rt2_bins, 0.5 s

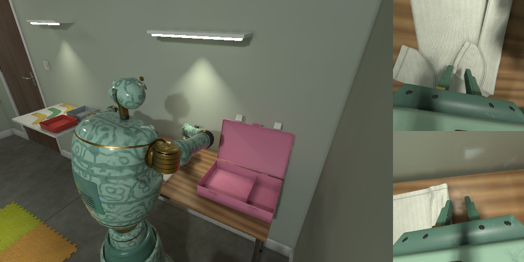R 648 25 69, 53 5 -85, 22 -97 8, 30. L 378 148 72, 16 -7 -98, -2 -100 7, 30. Base. Camera -411 -732 877, 72 51 -47, 58 -81 1

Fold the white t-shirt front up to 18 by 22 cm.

0 144 131 126 127 123 129 185 115 120 126 126 133 126 187 128 128 128
